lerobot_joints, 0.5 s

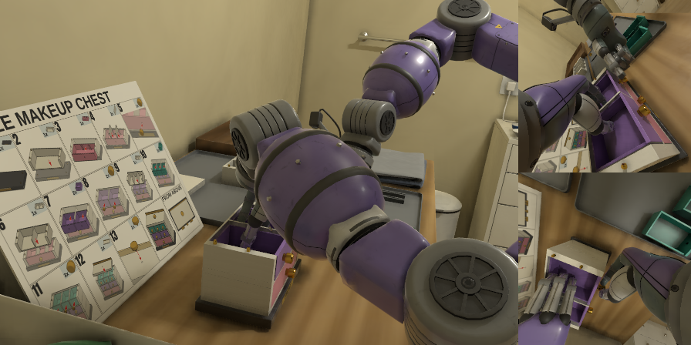R joints 146 33 -134 109 108 -23 164, 531 -2 88, 27 90 -34, -4 -35 -94, 0, tips 10 36 124, 16 57 125, 7 44 68, -10 42 61. L joints 94 27 -51 83 80 -74 -54, 603 45 86, 26 -2 -96, 1 100 -2, 30, tips 15 -24 125, 21 -69 125, 4 -69 125, -13 -70 122. Torso joints 332. Base. Camera 419 728 426, 24 -92 -32, -95 -28 9
{"right_j1.pos": 146.3, "right_j2.pos": 32.9, "right_j3.pos": -133.5, "right_j4.pos": 108.9, "right_j5.pos": 107.8, "right_j6.pos": -23.3, "right_j7.pos": 163.9, "right_grip.pos": 0, "right_thumb_x.pos": 10.1, "right_thumb_y.pos": 35.6, "right_thumb_z.pos": 124.0, "right_index_x.pos": 16.5, "right_index_y.pos": 57.4, "right_index_z.pos": 125.2, "right_middle_x.pos": 6.8, "right_middle_y.pos": 43.8, "right_middle_z.pos": 68.0, "right_ring_x.pos": -9.9, "right_ring_y.pos": 41.6, "right_ring_z.pos": 60.5, "left_j1.pos": 94.3, "left_j2.pos": 27.4, "left_j3.pos": -50.7, "left_j4.pos": 82.5, "left_j5.pos": 80.4, "left_j6.pos": -73.7, "left_j7.pos": -53.9, "left_grip.pos": 31, "left_thumb_x.pos": 15.1, "left_thumb_y.pos": -24.0, "left_thumb_z.pos": 124.7, "left_index_x.pos": 20.9, "left_index_y.pos": -69.4, "left_index_z.pos": 125.5, "left_middle_x.pos": 3.6, "left_middle_y.pos": -68.9, "left_middle_z.pos": 125.1, "left_ring_x.pos": -12.8, "left_ring_y.pos": -69.9, "left_ring_z.pos": 122.0, "t1.pos": 332.4, "forward.pos": 0.0, "left.pos": 0.0, "turn_left.pos": 0.0}

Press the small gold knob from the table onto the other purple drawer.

{"right_j1.pos": 146.4, "right_j2.pos": 33.1, "right_j3.pos": -133.6, "right_j4.pos": 109.2, "right_j5.pos": 107.7, "right_j6.pos": -23.3, "right_j7.pos": 164.0, "right_grip.pos": 0, "right_thumb_x.pos": 13.2, "right_thumb_y.pos": 43.1, "right_thumb_z.pos": 122.1, "right_index_x.pos": 17.3, "right_index_y.pos": 51.0, "right_index_z.pos": 123.0, "right_middle_x.pos": 6.8, "right_middle_y.pos": 43.7, "right_middle_z.pos": 67.3, "right_ring_x.pos": -10.0, "right_ring_y.pos": 41.5, "right_ring_z.pos": 60.0, "left_j1.pos": 93.9, "left_j2.pos": 26.9, "left_j3.pos": -51.6, "left_j4.pos": 81.7, "left_j5.pos": 79.4, "left_j6.pos": -73.4, "left_j7.pos": -54.2, "left_grip.pos": 37, "left_thumb_x.pos": 15.2, "left_thumb_y.pos": -24.1, "left_thumb_z.pos": 124.7, "left_index_x.pos": 21.9, "left_index_y.pos": -80.8, "left_index_z.pos": 127.3, "left_middle_x.pos": 3.6, "left_middle_y.pos": -69.0, "left_middle_z.pos": 125.1, "left_ring_x.pos": -12.8, "left_ring_y.pos": -69.9, "left_ring_z.pos": 122.0, "t1.pos": 332.1, "forward.pos": 0.2, "left.pos": 0.0, "turn_left.pos": 0.0}
